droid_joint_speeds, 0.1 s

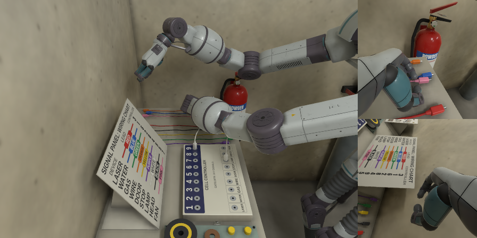R joints 72 30 -27 83 60 -72 -56, 908 -217 314, 54 -11 -83, 33 94 9, 8, tips 24 38 133, 26 79 135, 9 54 92. L joints 79 -9 -89 48 120 -65 -36, 550 -366 2, -61 -2 -79, -1 100 -2, 8, tips 24 -38 133, 26 -78 135, 8 -54 93. Torso joints 530. Base. Camera 703 747 761, 5 -83 -56, -100 -4 -3

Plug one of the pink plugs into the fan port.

[0.00, 0.00, 0.00, 0.00, 0.00, 0.00, 0.00, 0.93, 0.000, 0.000, 0.000, 0.000, 0.000, 0.000, 0.000, 0.000, 0.000, 0.00, -0.07, 0.01, -0.09, 0.00, -0.02, -0.02, 0.90, 0.008, 0.042, -0.001, -0.006, -0.049, 0.008, 0.000, 0.000, 0.000, 0.000, 0.000, 0.000, 0.00]
